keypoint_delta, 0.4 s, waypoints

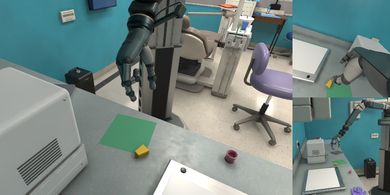R 1 235 365, 29 92 -26, -67 1 -74, 33, tips 15 14 125, 15 80 126, 6 44 74. Camera 450, 2 58 82, 100 -4 0

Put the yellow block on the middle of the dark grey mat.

R498599491502501503497500496t500500500i500500500m500500500
